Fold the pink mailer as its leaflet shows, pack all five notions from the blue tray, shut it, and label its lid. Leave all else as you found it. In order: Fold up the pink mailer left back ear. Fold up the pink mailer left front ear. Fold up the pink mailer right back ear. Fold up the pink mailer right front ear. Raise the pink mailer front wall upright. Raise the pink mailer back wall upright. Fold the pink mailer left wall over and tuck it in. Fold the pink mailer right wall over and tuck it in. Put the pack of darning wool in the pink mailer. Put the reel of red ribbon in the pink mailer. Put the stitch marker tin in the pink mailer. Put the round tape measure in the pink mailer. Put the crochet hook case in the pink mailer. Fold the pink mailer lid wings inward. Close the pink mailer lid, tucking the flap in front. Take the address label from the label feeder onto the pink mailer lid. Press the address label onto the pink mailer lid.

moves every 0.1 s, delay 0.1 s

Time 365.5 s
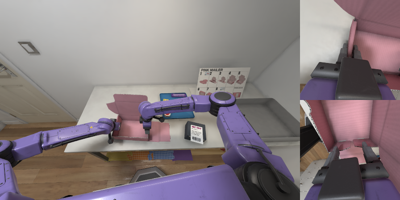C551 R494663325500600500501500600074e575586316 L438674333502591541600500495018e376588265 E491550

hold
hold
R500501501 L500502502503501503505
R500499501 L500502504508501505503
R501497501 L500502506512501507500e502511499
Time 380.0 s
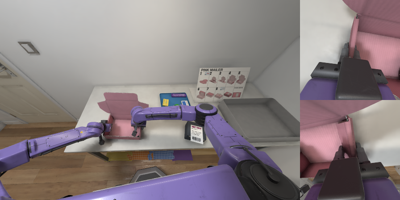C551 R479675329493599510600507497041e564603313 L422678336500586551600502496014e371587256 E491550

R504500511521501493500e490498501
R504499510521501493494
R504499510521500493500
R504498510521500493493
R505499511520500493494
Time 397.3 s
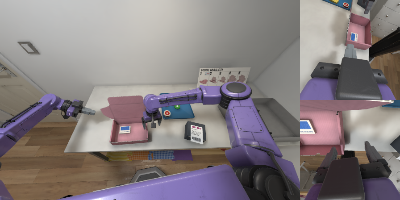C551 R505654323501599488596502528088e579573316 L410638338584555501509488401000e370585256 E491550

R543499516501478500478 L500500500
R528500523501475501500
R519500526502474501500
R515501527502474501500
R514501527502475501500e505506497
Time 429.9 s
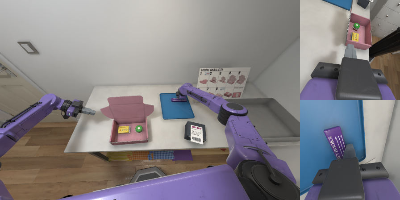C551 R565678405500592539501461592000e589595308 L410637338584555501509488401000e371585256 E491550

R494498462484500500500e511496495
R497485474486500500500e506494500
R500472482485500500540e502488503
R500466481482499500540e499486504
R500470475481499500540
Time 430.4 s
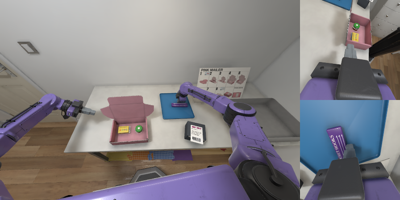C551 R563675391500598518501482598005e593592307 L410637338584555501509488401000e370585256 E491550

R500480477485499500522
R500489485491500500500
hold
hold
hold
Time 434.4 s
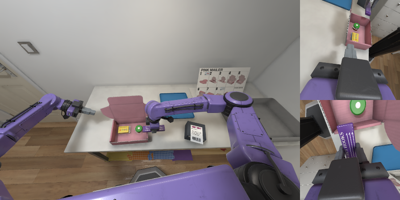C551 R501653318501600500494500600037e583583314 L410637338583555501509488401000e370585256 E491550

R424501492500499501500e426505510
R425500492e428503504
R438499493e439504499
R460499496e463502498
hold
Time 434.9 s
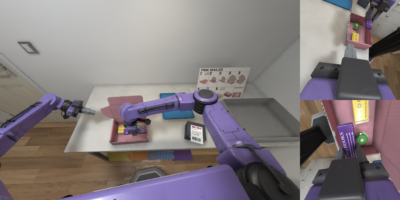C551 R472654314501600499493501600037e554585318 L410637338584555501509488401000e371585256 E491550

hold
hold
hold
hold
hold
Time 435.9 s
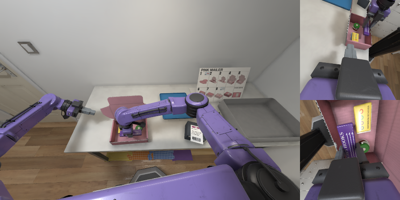C551 R467663314500600500493500600037e549591317 L410637338584555501509488401000e370585256 E491550

R499542500e495523491
R500524500
R501512500500500501514
R501504500500500500511
hold
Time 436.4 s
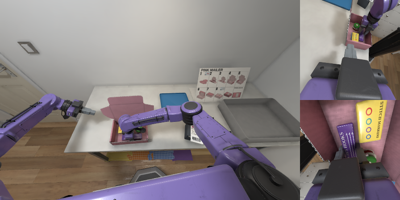C551 R467680314500600500493500600044e547600313 L410638338584555501509488401000e371585256 E491550

R500500500500500500500
R500496500
R500479500
R501459501e506478509
R503442501500500501500e511471511
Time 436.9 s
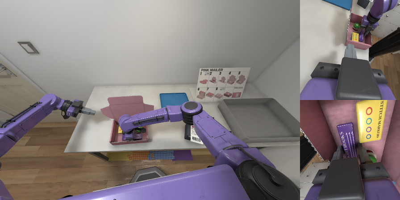C551 R467679314500600500493500600048e547599314 L410638338584555501509488401000e371585256 E491550

R508437503500500502500e519469511
R523448506499500507500e542475509
R541464511499500512500e566487503
R556479514498500516500e589500493
R563486516498500519500e598506481
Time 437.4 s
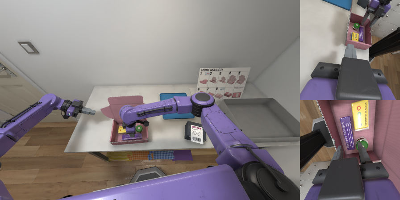C551 R472658316494600500493500600048e559589318 L410637338584555501509488401000e371585256 E491550

R565488518498500519500e597506470
R563488520498500520500e592504460
R555487523498501520500
R545486525497501522482
R534485527496501523500
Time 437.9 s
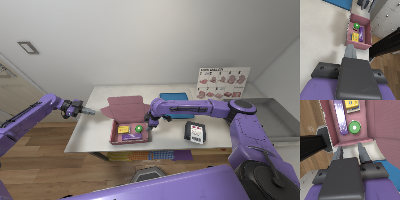C551 R496652323467594497493501600048e595591306 L410637338584555501509488401000e370585256 E491550

R525484529495501523500
R520484530494501523500
R518483531494502523500 L502499502500500499530
R518483531494502524500 L511493511499500493500
R518483531494502524500e510509485 L521487519499500488500
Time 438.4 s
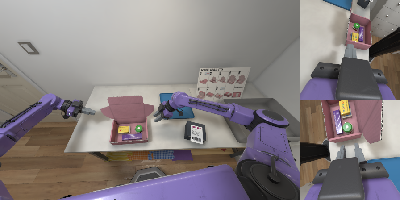C551 R507646334440579492494506600030e611590294 L410637338584555501509488401000e371585256 E491550

R517484532494501524500 L521487519499500488500
R513485533495501524496
R499489536496502524500
R484493536497502523500
R480498527498502517500
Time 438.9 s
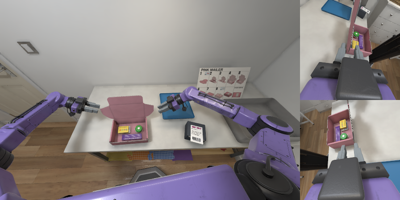C551 R513640347417555488493511599026e612594290 L416634343589545501508486401030e373587262 E491550

R486500516
hold
hold
hold
hold
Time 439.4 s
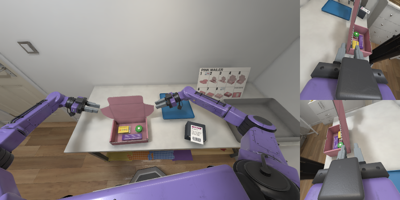C551 R508639354410542489493512599026e607599294 L416634343590545501508486401030e374587262 E491550

hold
R500499501 L514501501502499499500
R501498502501500500500 L529501501503499498500
L546500501
L553500502
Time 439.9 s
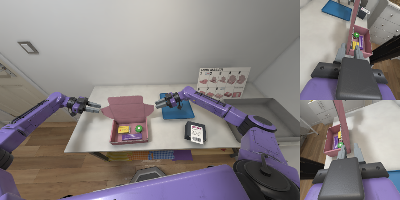C551 R508639354410542489493512599026e607599294 L419634344590544502508487401030e374587261 E491550

L557500503
L555501504
L541501503
L523500501
hold
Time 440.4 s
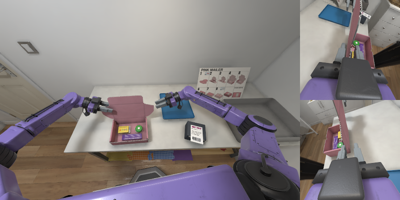C551 R508639355410542489493511599026e607599294 L440634345590543502508489401030e375587264 E491550

L501499500500500500470
hold
L500500500
hold
hold
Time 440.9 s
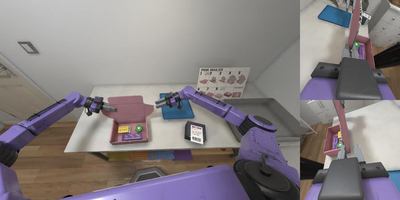C551 R508639355410542489493511599026e607599294 L442634345590543503508489401007e375587264 E491550

R496500500
R492500500
R489500500
R489500499
R492499495
R495499491
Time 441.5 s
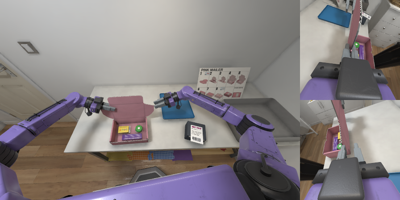C551 R506639355410542489493511599026e606599295 L442634345590543503508489401007e375587264 E491550

R496498486
R496498483e507501492
R494498481
R491498482500500500512
R487498484
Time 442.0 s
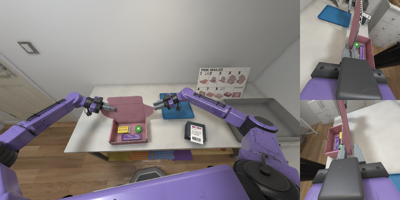C551 R505639350410542489493511599026e608599293 L441634345590543502508489401007e375587264 E491550

R482498486500500500523
R478498489
R475498491500500501511
R471499494
R469499497500500500508
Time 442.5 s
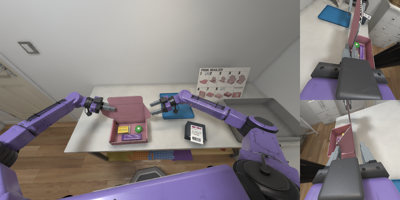C551 R499638345410542488492511599062e608599293 L442634345590543503508489401007e375587264 E491550

R469500497 L501500500500500500500
R471500497500501500484
R473501499e484507510
R475501502500501500460e483508510
R479501505500501500460
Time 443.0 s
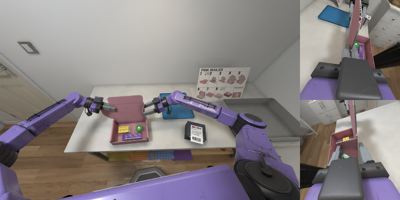C551 R487638343410542488492511599054e602601298 L442634345590543503509488401007e375587264 E491550

R482500505500500500472
R486500507
R488500508
hold
L509500499500500499519
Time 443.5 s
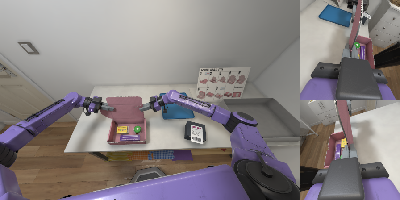C551 R482638346410542488492511599005e597602301 L440634345590543503509489401007e375587264 E491550

hold
hold
L501501500
L496501500
L476501498
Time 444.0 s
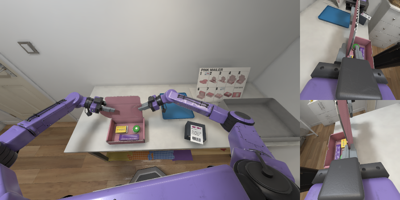C551 R480638347410542488492511599005e595603302 L442634345590543503509489401026e375587264 E491550

L453502496e495502491
L434506495e495503490
L429509494500500500500e497504493
L434512500
L443512507
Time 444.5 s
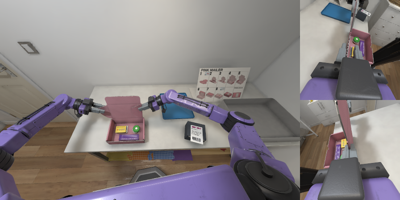C551 R480638347410542489492510599005e595603302 L423636343590543503509489401026e374588261 E491550

L462509510
L480505507
hold
hold
hold
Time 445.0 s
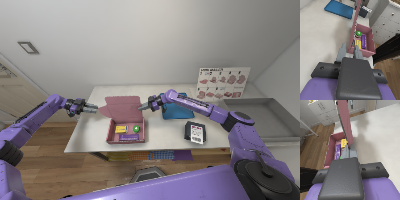C551 R480638347410541488492511599005e595603301 L410639346590543503509489401026e376590265 E491550

hold
R500500501 L499499507500502500500
L499498512500505500500
L504498513
L509499510
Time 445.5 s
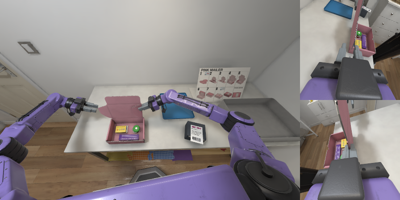C551 R480638347410542489492510599005e595603302 L410638348590543501506489401026e378590268 E491550

L512500504
L511500500
L508500496
L506500494
L506500491
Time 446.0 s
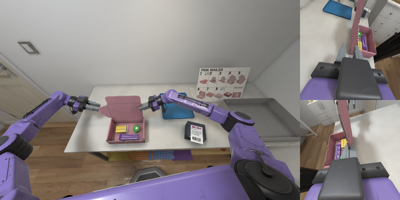C551 R480638347410541489492510599005e596603302 L413638349590543499504489401026e381590271 E491550

L507500488
L509499486
L512499486500500500512
L516499487
L520500489500500500517
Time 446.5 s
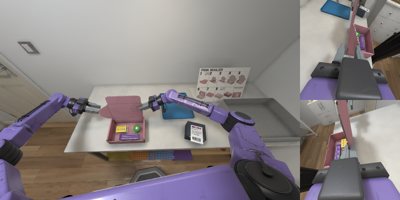C551 R481638347410542489492510599005e596603302 L415638344590543499504489401039e377589266 E491550

L523500492
L525501495500500500511
L528501499
L531501501500500500507e501505500
L532501501e501504500
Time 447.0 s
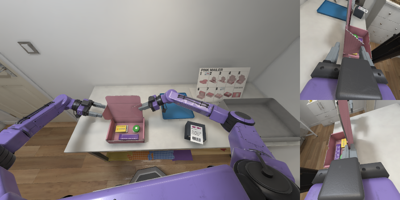C551 R480638347410542489493510599005e596603302 L424637342590543499504489401070e374588262 E491550

L531500500500499500485
L528500502
L525500505500499500460
L521500507500500500460
L518500508500500500472
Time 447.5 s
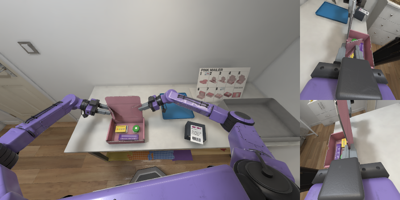C551 R481638347410542488492511599005e595603302 L435638343590543499505489401018e375589263 E491550

L516500509
L514501509
L512501507
hold
hold
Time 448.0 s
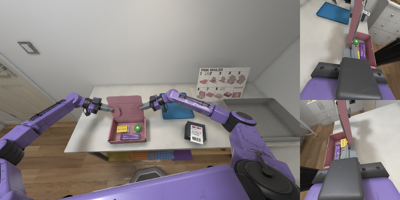C551 R482638348410542489493510599005e596602301 L437638345590543499504489401005e377589266 E491550

hold
hold
L508500499500500499515
L506499497500500499531
L500499493
L493500490500500500510
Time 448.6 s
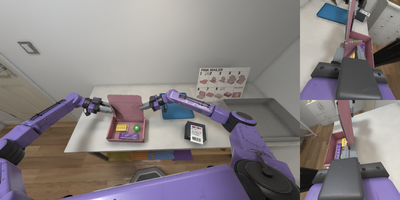C551 R482638348410542490494511599005e596602301 L437638345591542499504489401037e377590266 E491550

L483500490
L473501492
L462502497
L459500502500501502484
L466488509499501509500
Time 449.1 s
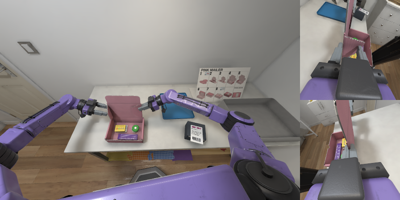C551 R480638347410542489492510599005e595603302 L428638343591542499504489401046e375589263 E491550

L478473516499502516500e503481511
L489461519499502522500e503474514
L496456520499503525500
L502457521499503526500
L508460522499503526500
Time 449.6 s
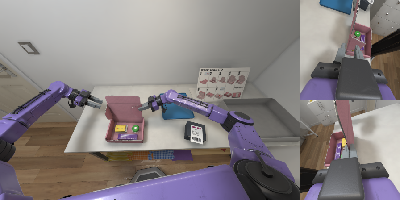C551 R480639347410542489493510599005e595603302 L420627349578562496504489401031e376582267 E491550

L515463523499503526500
L519466522500502526500
L524470521500502526500
L529475518501502526500
L540485513502502526500
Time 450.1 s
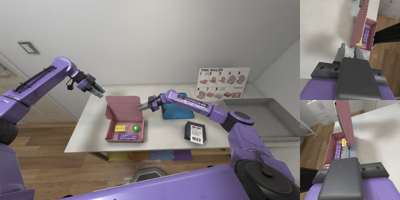C551 R480639347410542489493510599005e595603302 L427613358551586493505489401031e383568277 E491550

L551495508503502526500e532477522
L560502504504501526500e535480522
L565504502505501525500e541481523
L566505502505501525500e550479524
L563505501505501524500e554481522
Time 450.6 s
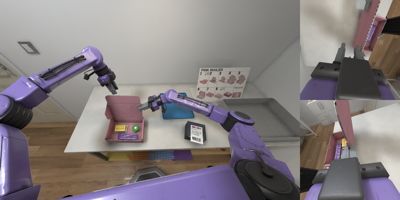C551 R480638347410542489493510599005e595603302 L448611361518598497505496400031e397558286 E491550

L545504501504501517500
L525503500
hold
hold
L499500500500500500500
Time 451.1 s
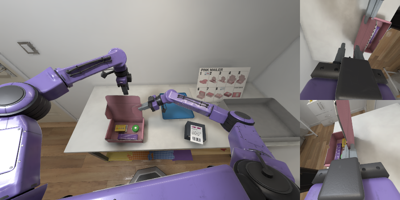C551 R480638347410542489493510599005e595603302 L462612361499600501505501400031e411553292 E491550

hold
hold
hold
hold
L501501491500503500500
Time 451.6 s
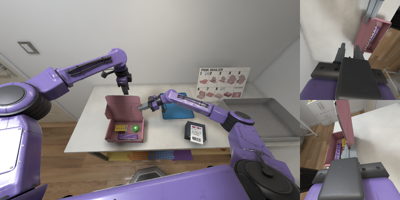C551 R480638347410542489493510599005e595603302 L462612361499600501505501400031e412553293 E491550

L502502482500505500500
L502503474500505500500
L500503471
L499505474
L498509478500501500515e484502493
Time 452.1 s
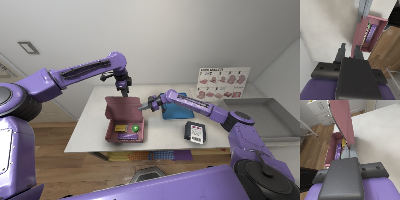C551 R480638347410542489492510599005e595603302 L462613354499600501500501400030e407552290 E491550

L499516484
L499523488499500500532
L499529494
L499530497499500500518
L499528498
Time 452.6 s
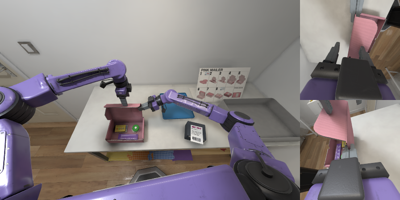C551 R480638347410542488492510599005e595603302 L462619348500600501500501400075e403553288 E491550

L500522495
L500514496
L500508497
hold
hold
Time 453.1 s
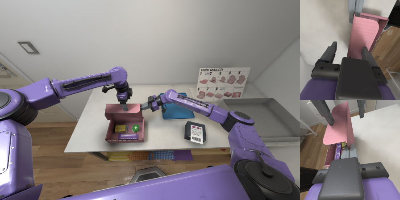C551 R480638347410542489492509599005e595603302 L462626347499600501500501400080e402556289 E491550

hold
R503500498501504500515
R505500496502508500531
R507500492503508500500
R509499490502505500510
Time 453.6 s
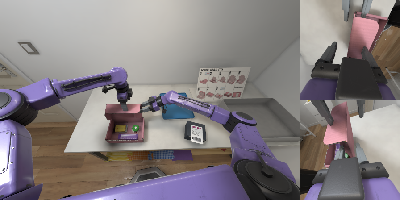C551 R481638346410542493496508600036e597602301 L462626346499600500500500400080e402556289 E491550

R513499491
R518500494
R527501499
R532504505499499499500
R529520517499495495500
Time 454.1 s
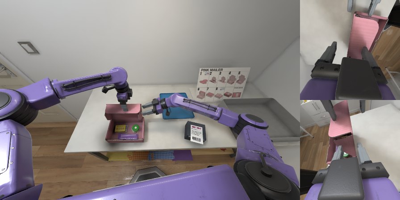C551 R487638344409542497499507600046e603600297 L462626346499600500500500400081e402556289 E491550

R519539527499490490460e480510512
R505556527499488488460e463518521
R492563522499490489464e456523521
R478564509499494493500
R467560498500497496500 L499503499
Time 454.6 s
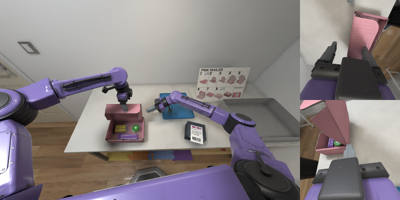C551 R492655352416552485488509599000e597604300 L462626346499600500499500400081e402556289 E491550

R458546489 L499506489501499500500
R455530486 L499510477502498500500e484502491
R465515489 L498514468503497500500
L499516464504498500500
L499519464504498500500
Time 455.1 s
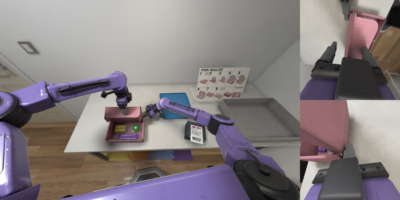C551 R477670349417554484486509599000e582612304 L462629340500600502502502400080e399556287 E491550

L501522465505499500500
L501526467506500500500e486506491
R500500500 L501529469506500500500e487511493
L501533472507500500500e489514495
L501536476507500500500e493515498
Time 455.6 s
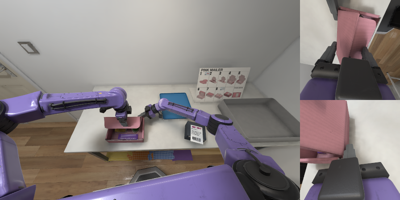C551 R476670348417554484487509599000e581612304 L462638326499600509502509400081e392557283 E491550

L501538479507500500500e496515500
L501539483507500500500e498518502
L501539487508500500500e499519503
L500537490507500500500e499520503
L500528492498500500500e504516505
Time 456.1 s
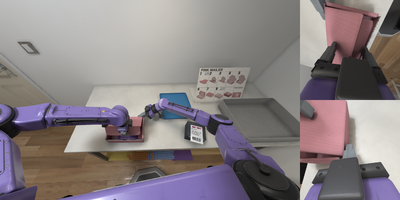C551 R476670348417554484487509599000e581612304 L462652319499598520503520402082e390563282 E491550

L500517492488500500509
L499510494480500500500
L500507495477500500500
L500510495477500499500
L501513497479500499500
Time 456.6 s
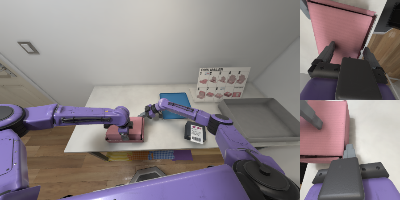C551 R476670348417554484487509599000e581612304 L462658315499600503502503400090e392567284 E491550

L501511498485500499500
L501507499
hold
hold
hold
